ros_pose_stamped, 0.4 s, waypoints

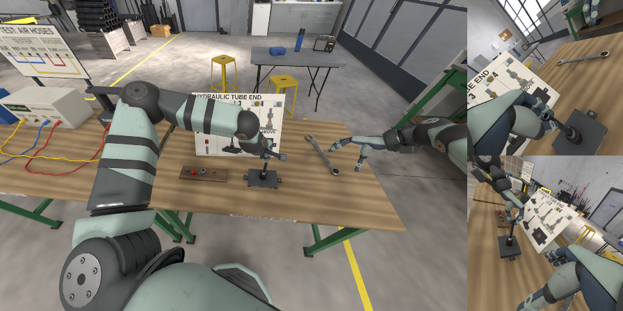R 593 -163 201, -34 24 -91, 57 82 0, 81, tips 13 -10 103, 18 89 104, 3 89 105, -11 90 102. L 526 81 149, 3 -20 -98, -100 -8 -1, 5, tips 13 -29 105, 18 -49 106, 3 -45 105, -11 -42 102. Base. Head 25 49. Camera 126 33 614, 59 28 -76, 43 -90 0
right_pose: {position: {x: 0.5935, y: -0.1630, z: 0.2005}, orientation: {x: -0.291, y: -0.932, z: -0.066, w: 0.204}}
right_gripper: {position: 0.0806}
right_thumb: {thumb_x: 0.0125, thumb_y: -0.0103, thumb_z: 0.1033}
right_index: {index_x: 0.0177, index_y: 0.0890, index_z: 0.1043}
right_middle: {middle_x: 0.0033, middle_y: 0.0895, middle_z: 0.1053}
right_ring: {ring_x: -0.0105, ring_y: 0.0899, ring_z: 0.1022}
left_pose: {position: {x: 0.5264, y: 0.0807, z: 0.1490}, orientation: {x: 0.732, y: -0.673, z: 0.080, w: 0.066}}
left_gripper: {position: 0.0053}
left_thumb: {thumb_x: 0.0131, thumb_y: -0.0287, thumb_z: 0.1049}
left_index: {index_x: 0.0181, index_y: -0.0486, index_z: 0.1056}
left_middle: {middle_x: 0.0032, middle_y: -0.0446, middle_z: 0.1048}
left_ring: {ring_x: -0.0106, ring_y: -0.0417, ring_z: 0.1021}
base: {forward: 0.0000, left: 0.0000, turn_left: 0.000}
head: {pan: 0.442, tilt: 0.859}

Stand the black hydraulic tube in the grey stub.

right_pose: {position: {x: 0.5935, y: -0.1628, z: 0.2006}, orientation: {x: -0.291, y: -0.932, z: -0.065, w: 0.204}}
left_pose: {position: {x: 0.5262, y: 0.0807, z: 0.1483}, orientation: {x: 0.732, y: -0.673, z: 0.080, w: 0.066}}
left_gripper: {position: 0.0146}
left_thumb: {thumb_x: 0.0131, thumb_y: -0.0228, thumb_z: 0.1049}
left_index: {index_x: 0.0180, index_y: -0.0550, index_z: 0.1057}
left_middle: {middle_x: 0.0032, middle_y: -0.0517, middle_z: 0.1046}
left_ring: {ring_x: -0.0105, ring_y: -0.0487, ring_z: 0.1021}
base: {forward: 0.0000, left: 0.0001, turn_left: 0.000}
